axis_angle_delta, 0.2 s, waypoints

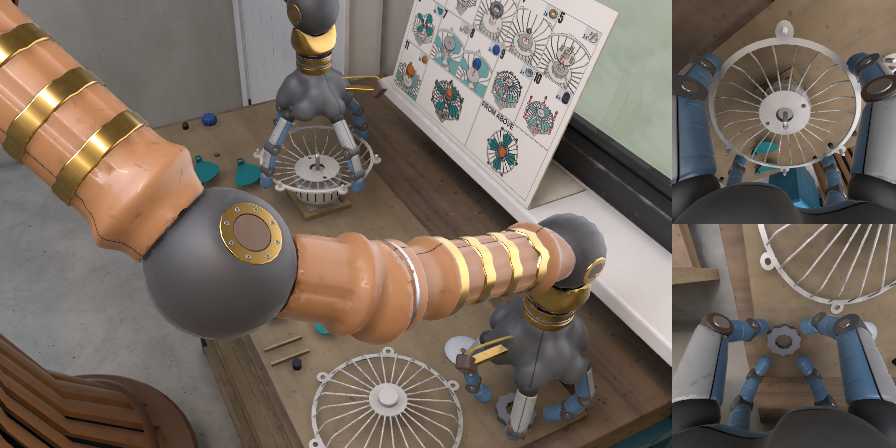R 683 -512 41, -1 0 -100, 70 71 -1, 68, tips 0 -44 179, 44 0 179, 0 44 179, -44 0 179. L 630 41 115, 0 1 -100, 25 -97 -1, 195, tips 0 114 176, 113 0 177, 0 -111 177, -112 1 177. Base. Camera 230 -881 819, 33 68 -65, 90 -43 0

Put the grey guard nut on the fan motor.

right position: 0.0 0.0 -1.0; rotation: -0.60 -0.78 -0.16 0.3; gripper: 6.8; thumb: 0.0 0.0 0.0; index: 0.0 0.0 0.0; middle: 0.0 0.0 0.0; ring: 0.0 0.0 0.0
left position: 0.0 0.0 -1.4; rotation: -0.46 0.82 0.34 0.4; gripper: 19.1; thumb: 0.0 -0.8 0.3; index: -1.5 0.1 0.5; middle: 0.0 1.2 0.4; ring: 1.5 -0.1 0.5
base: 0.0 0.1 0.0
